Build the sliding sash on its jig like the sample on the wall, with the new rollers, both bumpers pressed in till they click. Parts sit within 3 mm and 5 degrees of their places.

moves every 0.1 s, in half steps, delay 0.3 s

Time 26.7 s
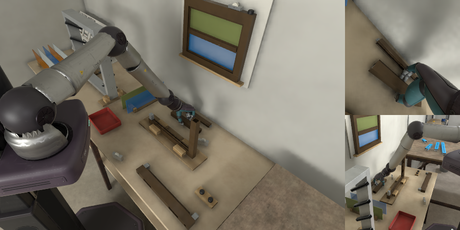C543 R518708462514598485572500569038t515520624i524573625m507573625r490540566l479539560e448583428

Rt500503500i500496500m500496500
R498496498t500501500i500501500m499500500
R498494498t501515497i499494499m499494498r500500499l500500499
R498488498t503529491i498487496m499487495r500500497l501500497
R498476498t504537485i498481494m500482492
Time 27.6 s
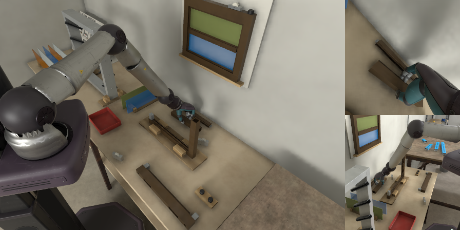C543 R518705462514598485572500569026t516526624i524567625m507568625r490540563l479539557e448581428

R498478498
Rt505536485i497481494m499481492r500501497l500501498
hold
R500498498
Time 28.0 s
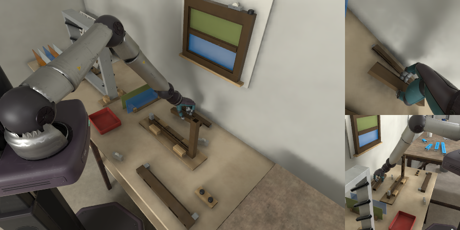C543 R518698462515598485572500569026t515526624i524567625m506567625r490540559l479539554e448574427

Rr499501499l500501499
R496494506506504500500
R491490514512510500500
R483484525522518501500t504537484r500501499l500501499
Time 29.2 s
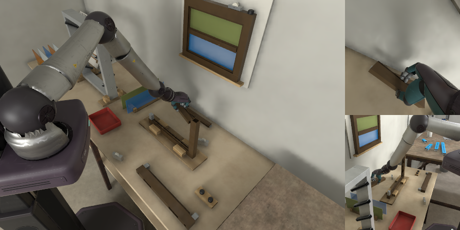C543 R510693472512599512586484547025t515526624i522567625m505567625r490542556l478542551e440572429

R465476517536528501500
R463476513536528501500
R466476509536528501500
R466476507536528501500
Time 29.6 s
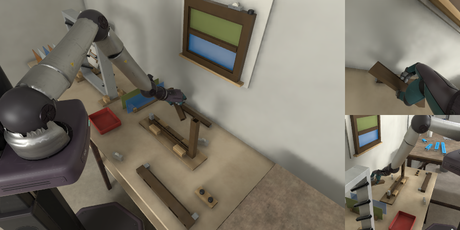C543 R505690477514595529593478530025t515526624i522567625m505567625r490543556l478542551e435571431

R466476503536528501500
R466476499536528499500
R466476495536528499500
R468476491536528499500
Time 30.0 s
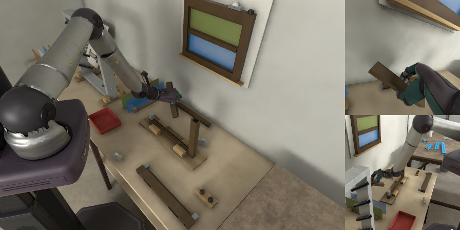C543 R499685480520585548596474505025t515526624i522567625m505567625r490543556l478542551e430570432

R466474489536528497500e472504505
R467474483536526497500e470506505
R467474479536526495500
R467474475538526495500
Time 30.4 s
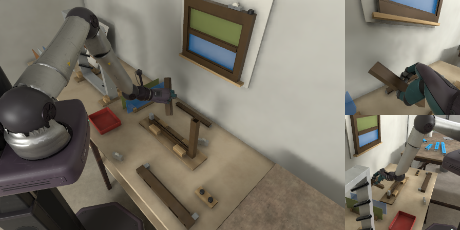C543 R493680480530573561595475483025t514526624i522567625m505567625r490543556l478542551e426570432

R465474473538526495500
R465474469536526493500t503536485
R463474465536526493500
R464474461536526491500
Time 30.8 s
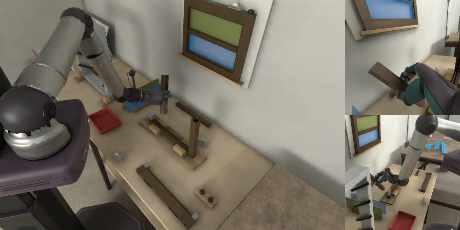C543 R488675476542557570591479463025t514526624i522567625m505567625r490543556l478542551e421570433

R460474458538526489500
R460474454539524487500
R458476452537524487500
R458478448537524487500e466518503
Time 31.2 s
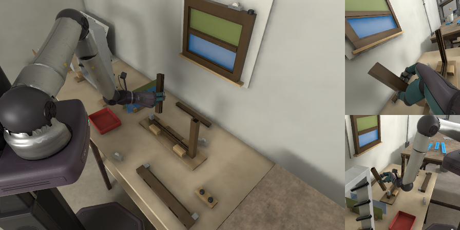C543 R482670471555539574582486445025t513526624i522566625m505567625r490543556l478542551e417571433

R458484448534522489500
R466492459528516491500
R479500471518512493500
R491502484510508496500
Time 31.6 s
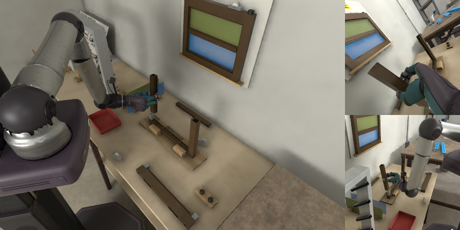C543 R476665462568518571573494431025t513526624i522566625m505567625r490543556l478542551e412574434

hold
hold
hold
hold
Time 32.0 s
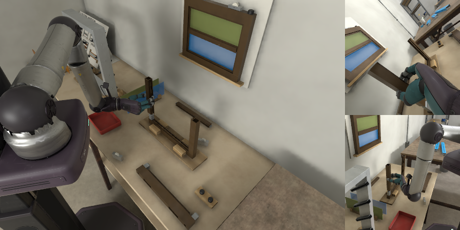C543 R472665457574508567567500426025t513526624i522566625m505567625r490543556l478542551e409577434

hold
R500498500
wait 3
R502504498504498500500
R502508496506496500500
R502512496506496500500
R500514496
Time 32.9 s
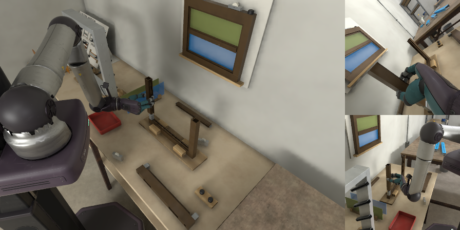C543 R472665457574508567567500426025t513526624i522566625m505567625r490543556l478542551e409577434

R500514498
R500516498
R500520498
R498528496
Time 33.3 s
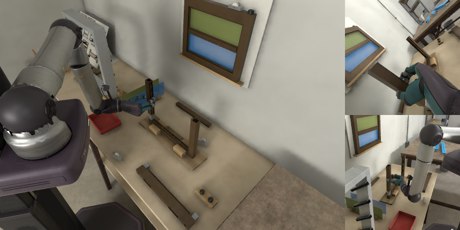C543 R473667457572506569569502427025t513526624i522566625m505567625r490543556l478542551e409580434

R498532498
R500532498
R500528498
R500520498
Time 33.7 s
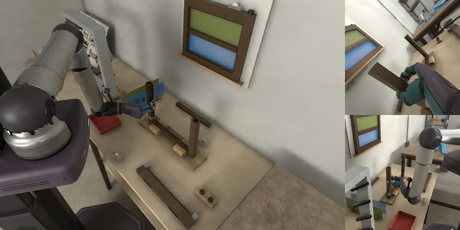C543 R472671457572506569569502427025t513526624i522566625m505567625r490543556l478542551e409583434

R500512498
R500506498
hold
hold
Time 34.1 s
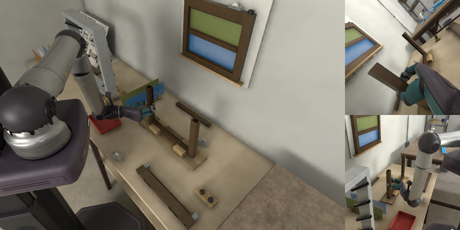C543 R473676457573506569569502427025t513526624i522566625m505567625r490543556l478542551e410589435

R500502498t504528490i499486495m500486494
Rt501510498i500495499m500495499
Rt500499500i500501500m500501500
Rt499497500i499503500m500503500
Rt499496499i499505500m500505500
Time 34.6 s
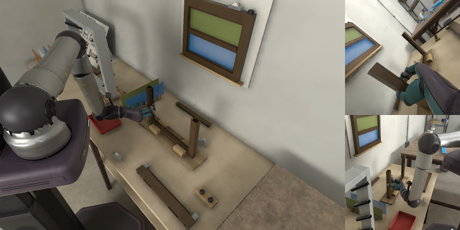C543 R473677457572506569569502427026t514526624i523567625m505567625r490543556l478542551e410589435

Rt500489500i500513500m500512500r500498504l501498502
Rt501491500i501510500m501509500r500499503l500499503
Rt501495500i501504500m501504500r500498506l501498505
Rt501500500r500500504l500499504
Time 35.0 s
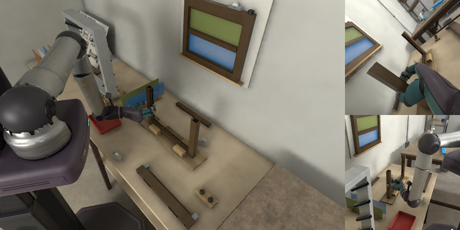C543 R473677457572506569569502427035t513521624i522571625m505572625r490543556l478542551e410590435

Ri501499500r500500504l500500502
Rr500500502l500500502
Rr500500502
Rr500500502l500500502
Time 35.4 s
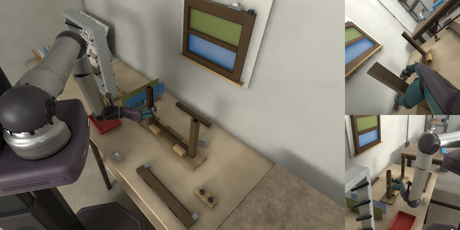C543 R473677457572506569569502427049t514514624i523578625m506578625r490541562l478540556e410590435

hold
R498498496r500499501
R492498490r500499501l501499501
R483498483
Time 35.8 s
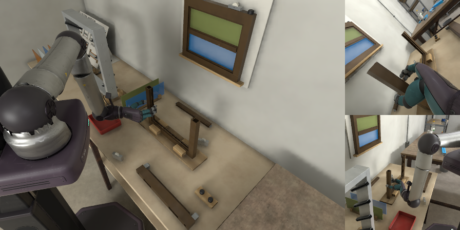C543 R473677457572506569569502427048t515515624i524578625m506578625r490541565l478540558e410590435

R469496471
R459494462t500505500i500495500m500495500
R457482462t500503500i500497500m500497500
R459466470t501514498i499493499m500494498r500500498l500500499e472470497
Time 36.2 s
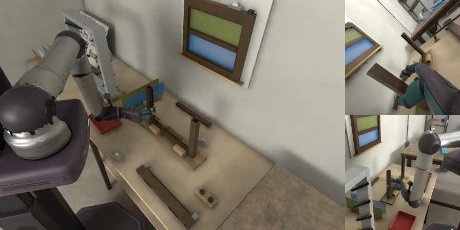C543 R471677456572506569569502427048t515515624i524578625m506578625r490540566l479539559e409589435

R462444493496500506500t500504500i500495500m500495500r499500500l500500501e480436495
R461430516488500512500t500502501l500500501e488404490
R468432539479500521500t500500501i500497501m500497501r500500501
R480444553473500527500t500503500i500497500m500497500
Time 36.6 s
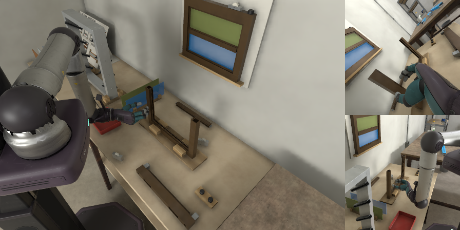C543 R465674450572506569569502427038t515521624i524574625m506574625r490540566l479539559e405586434

R491458564471500531500t500506499i500497499m500496499l500500499
R499468568471500531500t502520495i499490498m500490497r500500497l501500498
R503476570471500531500t500502500i500499500m500499500r500500499l500500499
R503480572471500531500t499495501i500502501m500503501r500500501l500500501
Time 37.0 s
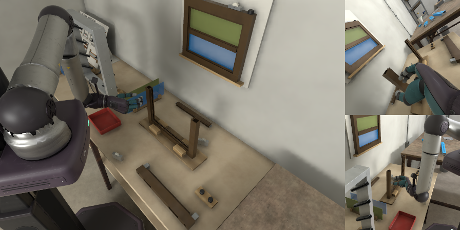C543 R458663457570524567569502427028t515525624i524568625m506568625r490540566l479539560e406569432

R505486572469500531500t499490503l500500501
R507490574469500533500
R509498572469500533500
R511500572471498533500
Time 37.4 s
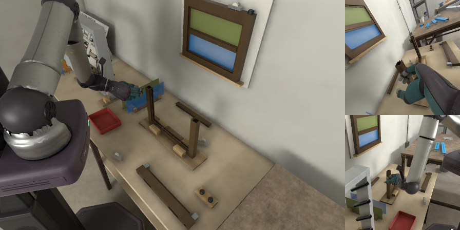C543 R458660469564549560568501427022t515529624i523566625m506566625r490540566l478539559e415556429

R511508572471498533500
R511512570471498533500
R511522566471500531500
R511528564471500531500
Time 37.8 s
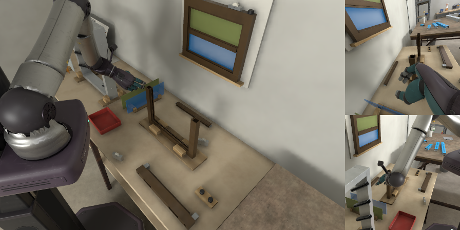C543 R460660482552571548568501426026t515526625i523567625m506567625r490540566l479539560e425554427

R512544559473498529500
R510556552477498525500
R507558534483498517500
R503548518
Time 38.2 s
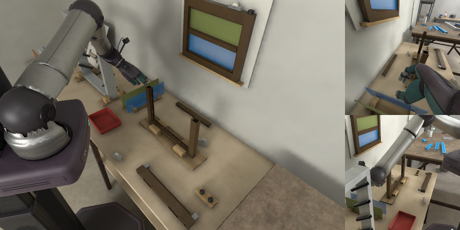C543 R461665494537587534567500426026t515526625i523567625m506567625r490540566l479539560e432563429

R500530504
hold
hold
hold
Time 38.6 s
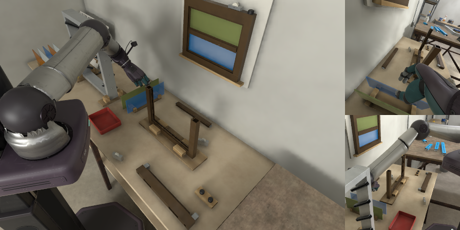C543 R462675500527593525568500426026t515526625i523567625m506567625r490540566l479539560e434579432

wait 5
R496518496
R496540496
R496556496
R498556498
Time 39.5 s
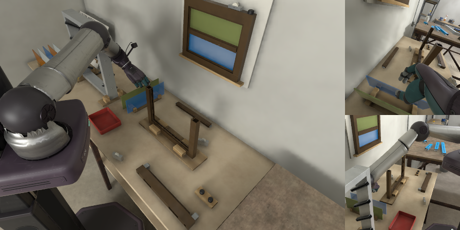C543 R462676500527593525568500427026t515526625i523567625m506567625r490540566l479539560e434581432

R498546498
R498534498
R498520496
R498512496
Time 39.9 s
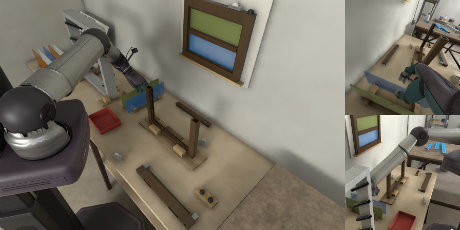C543 R462685500527593525568500426026t515526625i523567625m506567625r490540566l479539560e432588433

hold
hold
R500498498
hold
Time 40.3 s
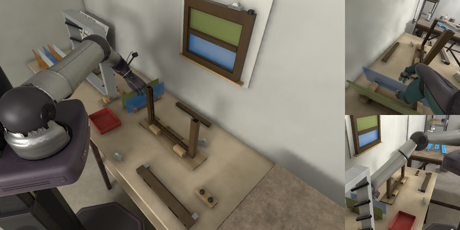C543 R462690500528593525568500427026t515526625i523567625m506567625r490540566l479539560e432592433

hold
Rt500507499i500495500m500496500
hold
Rt500506500i500495500m500496500
Rt500504500i500495500m500496500
Rt500503500i500495500m500496500
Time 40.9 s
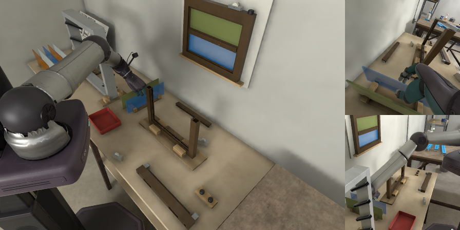C543 R462690500528593525568500427020t515529624i523564625m506565625r490540566l479539560e432593433

Rt500504500i500495500m500496500
Rt500504500i500495500m500496500
Rt500504500i500494500m500496500
Rt500504500i500495500m500495500
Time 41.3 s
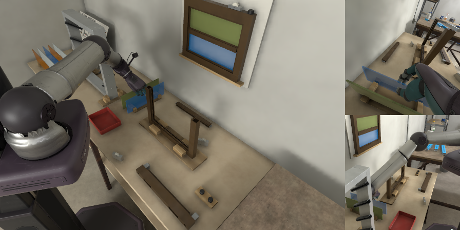C543 R462690500528593525568500427009t515535624i523558626m506560625r490540566l479539560e432593433

Rt500499500i500499499m500495500
Rm500495500
R498494498t500506498i499495499m500500499r500500499e492500502
R498488498t501514496i499492498m500498498r500500497l500501498e494492500
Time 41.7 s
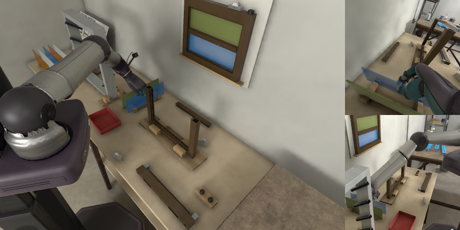C543 R462690500528593525568500427001t515537625i524553626m506555625r490540566l479539560e432593433

R498472498t502519494i498490497m499496497l501500497e496476500
R500456496i497490496m499494497r500500497l501501497
R500442496r500500497l501501498
R500438496i497489496r500500497l501500498
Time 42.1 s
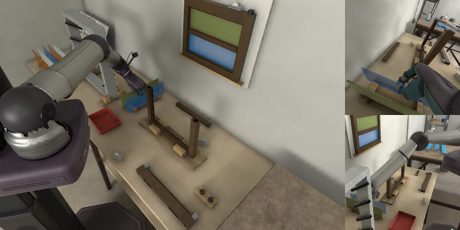C543 R462689500527593525568500427000t515538625i525552626m506554625r490540564l478539558e431592433

R498454498r500500497l500500498
Rr500500497l500500498
hold
Rr500501498l500501498
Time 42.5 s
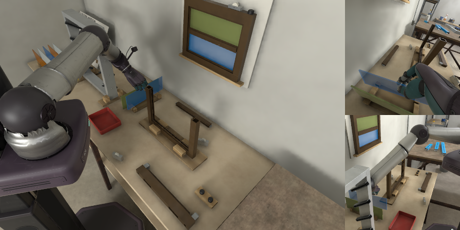C543 R462680500528593525568500426000t515539625i524552626m506554625r490540561l479540555e432584433

hold
R498492496
R498474492r500501498l500501498
R500448488
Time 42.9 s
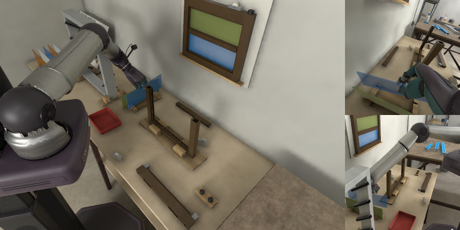C543 R462679500527593525568500427000t514539625i524551626m506554625r490541558l479541553e433582433

R501412482500496502500
R501386476500490502500i497490496r499502499
R503370472500478504500
R505368468500468506500e524360443
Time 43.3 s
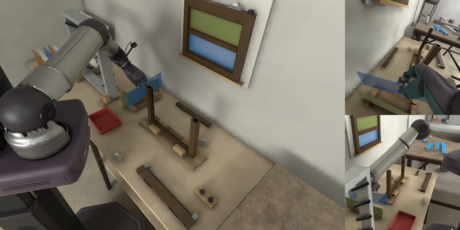C543 R462674499527593525568500427000t514539625i524551626m506554625r490542556l478542551e433578432

R509370464500462506500
R510374460500458506500
R512378456500454506500
R516382455500454506500
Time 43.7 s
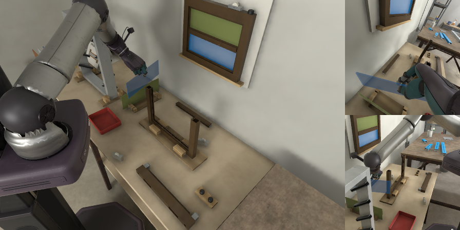C543 R462652495521593529578502437000t514539625i525551626m506554625r490543555l478542550e438556425

R520386449502454506500t504517494
R522390443502454504500
R529396433504454502500
R533404423504454500500
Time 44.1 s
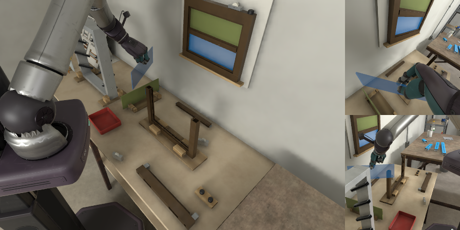C543 R465631488509594533592505460000t514539625i525551626m506554625r490543555l478542550e443534409

R543422414504454498500i496489496
R550442404502454498500e477438375
R556468398502454496500
R560490396504454496500
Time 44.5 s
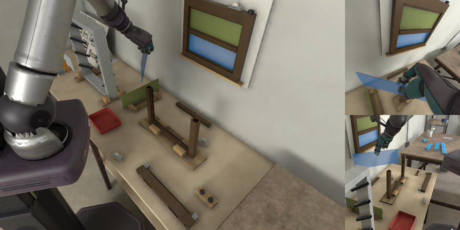C543 R469615478499593536599507484000t515539625i525551626m506554625r490543555l478542550e445517387

R562516398504454494500
R562532402504456494500
R549536420502462496500
R536532439502470496500
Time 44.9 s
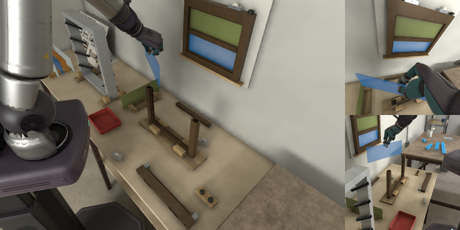C543 R480609459490593536599505516000t514538625i523551626m506554625r490543555l478542550e441507367

R528530453502476496500
R526532457500478498500e535510485
R528536453500478498500e572522455
R534542447500474498500
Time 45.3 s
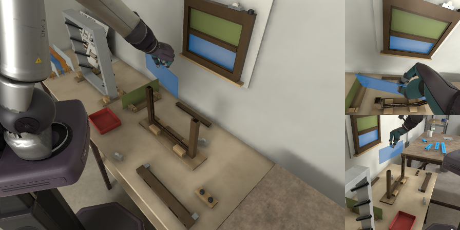C543 R488615446484593535592501538000t514538625i523551626m506554625r490543555l478542550e442506359

R540542444502472498500t506517494
R536536449502478498500
R528526461502488498500
R513514478
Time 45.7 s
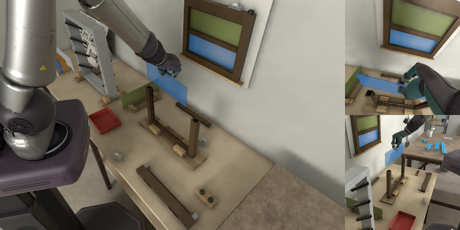C543 R494622438481593532586501551000t514538625i523551626m506554625r490543555l478542550e452509354

R504506488
hold
hold
hold
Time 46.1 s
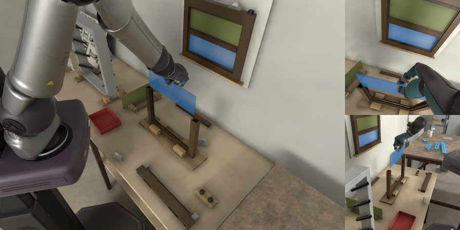C543 R498627432479593531582500557000t515538625i523551626m506554625r490543555l478542550e464516343

hold
hold
R498498498
hold
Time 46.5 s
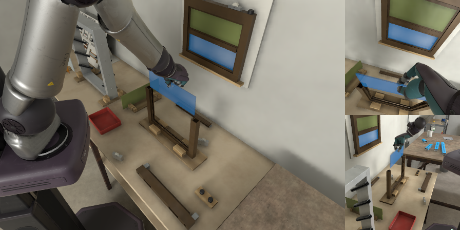C543 R498627432479593531582500557000t515538625i523551626m506554625r490543555l478542550e464516342

hold
R500502494496502498500
R502508492492504496500
R502512492492504496500
R500514496
R496512500
